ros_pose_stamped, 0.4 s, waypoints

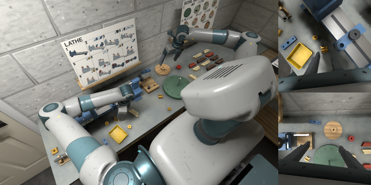R 577 -411 203, 21 1 -98, -16 -99 -4, 116. L 473 81 63, 13 22 -97, 87 -50 0, 38. Base. Camera 49 220 926, 47 -34 -82, -57 -82 1
right_pose: {position: {x: 0.5775, y: -0.4109, z: 0.2027}, orientation: {x: -0.991, y: 0.083, z: -0.103, w: 0.012}}
right_gripper: {position: 0.1160}
left_pose: {position: {x: 0.4731, y: 0.0812, z: 0.0628}, orientation: {x: -0.858, y: -0.497, z: -0.114, w: 0.065}}
left_gripper: {position: 0.0378}
base: {forward: 0.0000, left: 0.0000, turn_left: 0.000}

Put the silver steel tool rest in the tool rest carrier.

right_pose: {position: {x: 0.5776, y: -0.4108, z: 0.2028}, orientation: {x: -0.991, y: 0.083, z: -0.103, w: 0.012}}
left_pose: {position: {x: 0.4816, y: 0.0943, z: 0.0151}, orientation: {x: -0.858, y: -0.497, z: -0.114, w: 0.065}}
base: {forward: 0.0000, left: 0.0001, turn_left: 0.000}
